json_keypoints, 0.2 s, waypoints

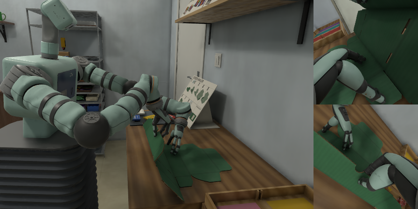R 494 -123 940, -31 -3 -95, 95 8 -31, 0, tips 12 33 103, 16 43 106, 4 44 105. L 557 17 816, -41 -11 -91, -16 99 -5, 81, tips 13 10 103, 18 -88 105, 3 -90 104. Camera 490 -895 1276, 0 96 -27, 100 1 2
{"right": {"points": [530.6, -119.6, 1054.1, 484.4, -123.7, 942.9, 503.4, -122.1, 936.8], "thumb": [12.0, 33.1, 103.3], "index": [16.4, 42.7, 105.5], "middle": [3.8, 44.3, 104.9]}, "left": {"points": [605.8, 30.1, 924.8, 549.0, 66.6, 813.6, 565.4, -32.5, 818.2], "thumb": [12.7, 10.5, 103.1], "index": [17.7, -88.2, 104.6], "middle": [3.0, -90.3, 104.3]}}

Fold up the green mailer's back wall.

{"right": {"points": [557.7, -116.2, 1055.6, 503.1, -120.4, 948.4, 521.7, -118.8, 940.7], "thumb": [17.3, 52.4, 94.3], "index": [16.4, 29.3, 99.5], "middle": [4.0, 38.7, 102.0]}, "left": {"points": [605.7, 27.6, 919.0, 547.6, 66.6, 809.2, 564.2, -32.6, 811.4], "thumb": [12.7, 10.4, 102.8], "index": [17.8, -89.7, 104.4], "middle": [-2.6, -92.7, 104.4]}}
